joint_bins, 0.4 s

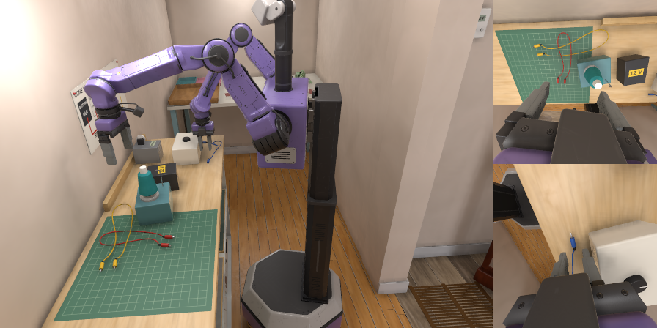R joints 147 2 21 118 -13 -39 -52, 421 -130 80, 0 0 -100, 99 15 0, 30. L joints 154 -4 -23 82 40 -90 3, 528 363 309, 0 0 -100, 0 -100 0, 94. Torso joints 757. Base. Camera -46 1185 770, 18 -85 -50, -98 -18 -5

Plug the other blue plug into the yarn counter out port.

123 124 127 128 122 137 125 80 128 128 128 128 128 128 128 255 128 128 128 128
